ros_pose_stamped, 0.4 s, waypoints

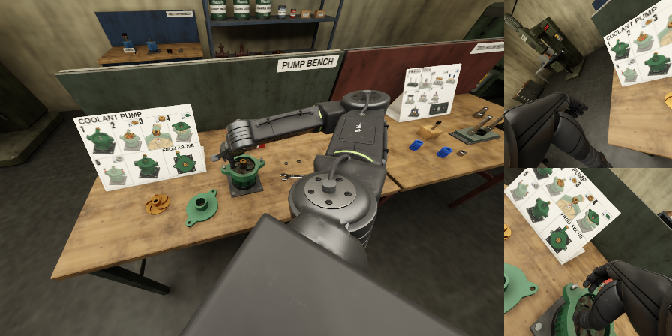R 403 -369 162, 0 0 -100, 88 -47 0, 38, tips 12 14 104, 20 64 105, 6 64 105, -8 34 56, -18 33 50. L 559 102 305, 0 0 -100, -100 0 0, 81, tips 13 10 103, 18 -89 104, 3 -90 105, -11 -90 102, -24 -88 86. Base. Head -56 48. Camera 98 -67 599, 38 -56 -74, -83 -56 0
right_pose: {position: {x: 0.4033, y: -0.3693, z: 0.1618}, orientation: {x: -0.857, y: -0.515, z: -0.002, w: 0.002}}
right_gripper: {position: 0.0376}
right_thumb: {thumb_x: 0.0121, thumb_y: 0.0140, thumb_z: 0.1040}
right_index: {index_x: 0.0197, index_y: 0.0643, index_z: 0.1051}
right_middle: {middle_x: 0.0056, middle_y: 0.0641, middle_z: 0.1049}
right_ring: {ring_x: -0.0082, ring_y: 0.0338, ring_z: 0.0559}
right_little: {little_x: -0.0178, little_y: 0.0330, little_z: 0.0504}
left_pose: {position: {x: 0.5590, y: 0.1021, z: 0.3051}, orientation: {x: 0.707, y: -0.707, z: -0.001, w: 0.000}}
left_gripper: {position: 0.0806}
left_thumb: {thumb_x: 0.0126, thumb_y: 0.0103, thumb_z: 0.1033}
left_index: {index_x: 0.0177, index_y: -0.0891, index_z: 0.1042}
left_middle: {middle_x: 0.0033, middle_y: -0.0896, middle_z: 0.1052}
left_ring: {ring_x: -0.0106, ring_y: -0.0901, ring_z: 0.1021}
left_little: {little_x: -0.0237, little_y: -0.0879, little_z: 0.0857}
base: {forward: 0.0000, left: 0.0000, turn_left: 0.000}
head: {pan: -0.970, tilt: 0.830}

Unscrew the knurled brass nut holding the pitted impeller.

right_pose: {position: {x: 0.3851, y: -0.4281, z: 0.1478}, orientation: {x: -0.904, y: -0.427, z: 0.002, w: 0.000}}
right_gripper: {position: 0.0379}
right_thumb: {thumb_x: 0.0122, thumb_y: 0.0136, thumb_z: 0.1040}
right_index: {index_x: 0.0197, index_y: 0.0644, index_z: 0.1050}
right_middle: {middle_x: 0.0056, middle_y: 0.0646, middle_z: 0.1046}
right_ring: {ring_x: -0.0082, ring_y: 0.0338, ring_z: 0.0560}
right_little: {little_x: -0.0177, little_y: 0.0331, little_z: 0.0505}
left_pose: {position: {x: 0.5590, y: 0.1023, z: 0.3051}, orientation: {x: 0.707, y: -0.707, z: -0.002, w: 0.000}}
head: {pan: -0.969, tilt: 0.830}
